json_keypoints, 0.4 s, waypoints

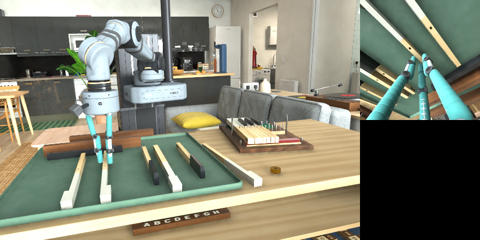R 615 -314 36, 0 0 -100, -18 -98 0, 20. Base. Camera 1389 -418 303, -89 40 -21, 42 91 -4
{"arm": {"points": [615.7, -314.0, 156.0, 618.9, -294.3, 35.9, 611.6, -333.9, 36.0]}, "base": [0.0, 0.0, 0.000]}

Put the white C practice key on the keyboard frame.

{"arm": {"points": [615.0, -311.1, 185.4, 618.1, -296.3, 65.4, 612.8, -326.6, 65.5]}, "base": [0.0, -0.6, 0.000]}
